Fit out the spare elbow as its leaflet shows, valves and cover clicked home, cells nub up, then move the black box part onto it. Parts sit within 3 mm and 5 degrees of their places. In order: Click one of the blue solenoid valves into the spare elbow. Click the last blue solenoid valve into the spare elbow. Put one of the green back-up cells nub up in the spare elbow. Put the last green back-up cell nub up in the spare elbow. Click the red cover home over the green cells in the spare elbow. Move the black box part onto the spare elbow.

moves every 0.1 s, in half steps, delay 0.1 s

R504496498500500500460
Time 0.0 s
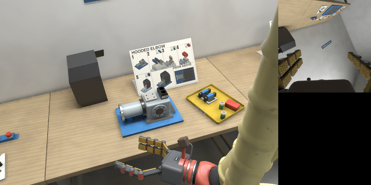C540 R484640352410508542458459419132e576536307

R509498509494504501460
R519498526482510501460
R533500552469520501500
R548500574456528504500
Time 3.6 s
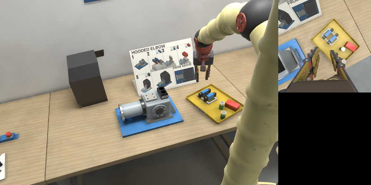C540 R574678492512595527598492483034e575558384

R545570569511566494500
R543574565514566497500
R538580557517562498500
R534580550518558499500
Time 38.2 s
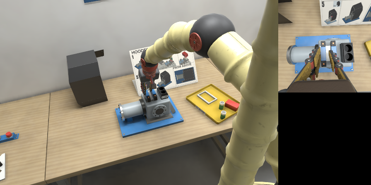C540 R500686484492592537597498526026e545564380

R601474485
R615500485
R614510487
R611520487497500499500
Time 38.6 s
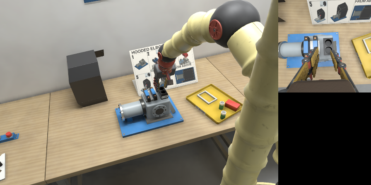C540 R522680481491592537597498526042e555555376

R610526485
R610526485
R613530481
R612526484
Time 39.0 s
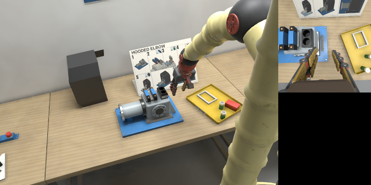C540 R543686478491593536596499527046e566554376

R612528484
R612528484
R612528484497502499500
R612530484
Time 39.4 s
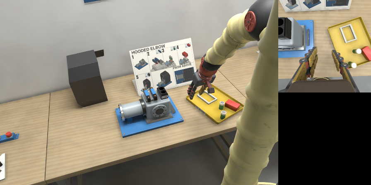C540 R565693474491593536596499527046e576554376

R612530484
R611530482500500500500
R609532483
R603538484
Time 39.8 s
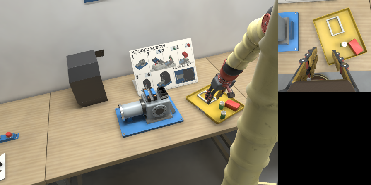C540 R587699471490593535596500526046e587557377

R591544487
R564544488
R536536491
R513520495
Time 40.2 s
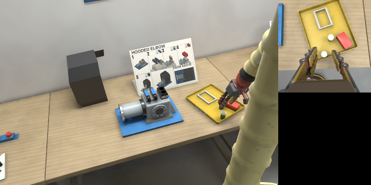C540 R602707469490593535596501526046e597564378

hold
hold
hold
hold
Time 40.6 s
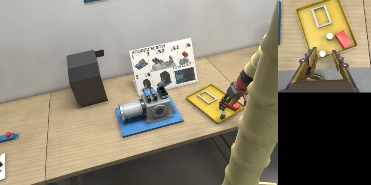C540 R604710469490593535596500526046e598566379

hold
R501498497
hold
R500498496
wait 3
R495514496
